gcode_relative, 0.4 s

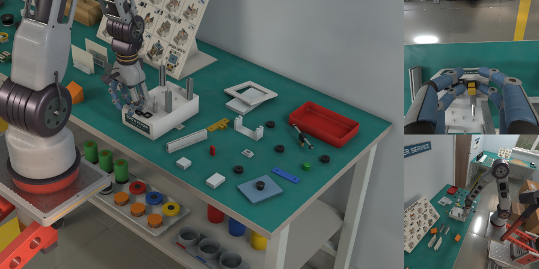R 647 59 80, 0 0 -100, 2 100 0, 25, tips 18 -21 147, 18 21 146, -18 22 147, -18 -20 146. Base. Camera -389 -1053 1100, 62 51 -59, 64 -76 2

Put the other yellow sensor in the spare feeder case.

G91 G1 X-0.6 Y0.0 Z3.1 A0.0 B0.0 C0.0 S25.7
M100 (ring) 0.0 3.9 -0.5
